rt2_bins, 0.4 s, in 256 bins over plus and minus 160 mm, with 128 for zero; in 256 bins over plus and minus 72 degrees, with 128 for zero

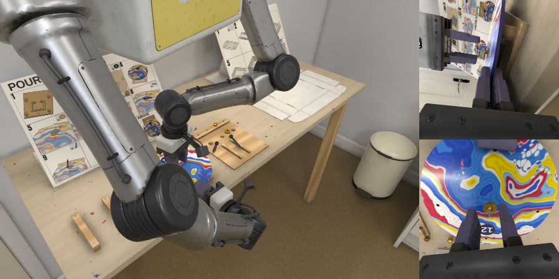R 6 -2 63, 0 0 -100, -4 100 0, 30. L -84 19 28, 97 -23 0, 0 0 -100, 4. Base. Camera -399 448 624, 43 -65 -63, -83 -56 1

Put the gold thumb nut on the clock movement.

0 126 82 138 128 128 152 175 128 128 128 128 128 128 255 128 128 128
